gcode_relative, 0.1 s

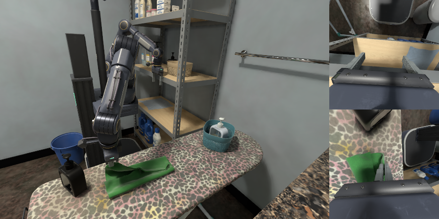R -147 -589 717, 2 24 -97, 10 97 24, 4. L 374 -48 892, 0 0 -100, 0 100 0, 110. Camera -237 -1126 1197, 50 77 -41, 85 -53 4

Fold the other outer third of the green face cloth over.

T1 G91 G1 X-2.2 Y-6.8 Z-0.8 A1.0 B-0.2 C-1.5 S0.0
